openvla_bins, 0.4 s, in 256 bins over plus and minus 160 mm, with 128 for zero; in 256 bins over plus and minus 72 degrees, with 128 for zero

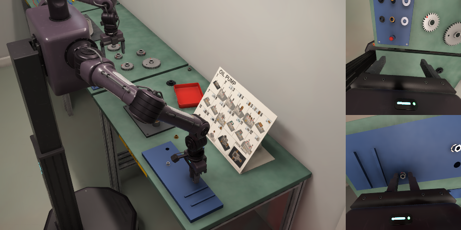R 89 259 1640, 0 77 63, -43 -57 70, 27. L -314 -326 2109, 1 77 64, 87 -32 38, 98. Base. Camera 1256, 0 -77 -63

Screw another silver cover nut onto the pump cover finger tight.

128 128 128 128 128 128 0 128 128 128 128 128 128 226 128 128 128
